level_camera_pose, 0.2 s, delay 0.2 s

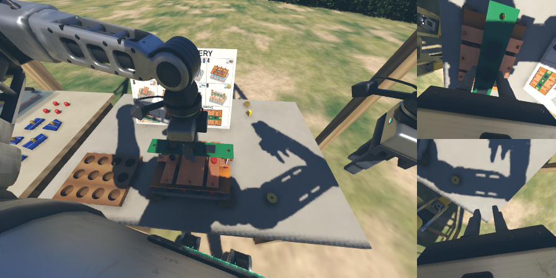R 318 264 153, 0 100 0, 70 0 72, 27. L -47 299 219, 0 100 0, 8 0 100, 43. Base. Head 16 50. Camera 446, 0 77 64, 100 0 0
R580566288500600500570500572027 L488575305500600500508500600043 B500500500 E500500

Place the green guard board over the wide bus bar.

L488576305500600500509500600033 E500499
